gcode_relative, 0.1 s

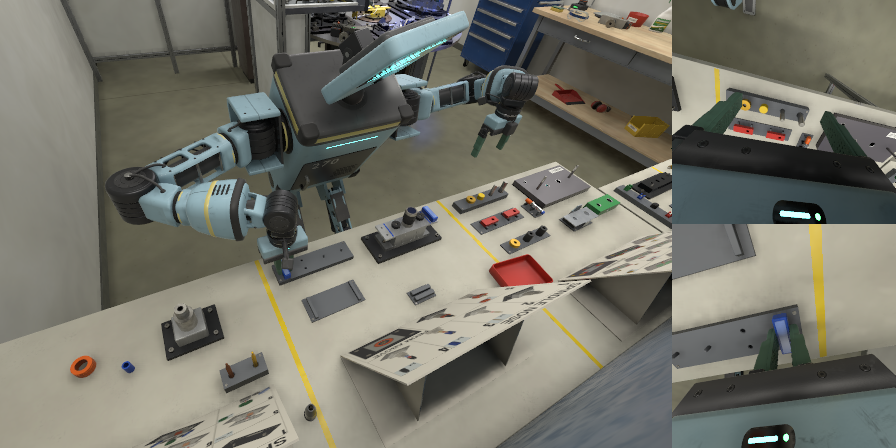R 377 -298 30, 0 0 -100, -1 -100 0, 17. L 300 454 161, 0 -1 -100, -1 100 -1, 110. Base. Camera 844 -456 734, -57 37 -73, 46 88 8

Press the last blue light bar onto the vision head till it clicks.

T1 G91 G1 X0.4 Y6.1 Z13.0 A0.0 B0.0 C0.0 S0.0
